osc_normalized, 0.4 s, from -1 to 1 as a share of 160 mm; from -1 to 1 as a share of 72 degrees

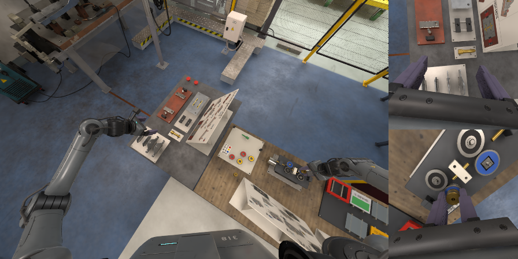R 213 -685 96, 0 0 -100, 95 31 0, 25. L 524 229 250, 37 -41 -84, -77 -64 -3, 94. Camera 216 -4 931, 36 -3 -93, -8 -100 0

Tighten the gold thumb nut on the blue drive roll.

[0.001, -0.001, 0.005, 0.000, 0.000, -0.089, 0.16, 0.000, 0.000, 0.000, 0.000, 0.000, 0.000, -1.00]
